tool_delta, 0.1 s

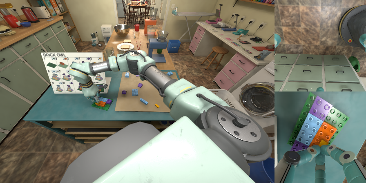R -273 516 354, 0 100 0, -29 0 -96, 0, tips 0 -8 148, 7 4 148, -6 4 148. L -538 343 -20, 0 100 0, 85 0 53, 142, tips 0 82 147, 71 -41 147, -71 -41 147. Base. Head -32 50. Camera 1438, 0 77 64, 100 0 0

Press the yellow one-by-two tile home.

R500501500500500500535t500525482i467481472m532481472 L500500500 B500500500 E500500
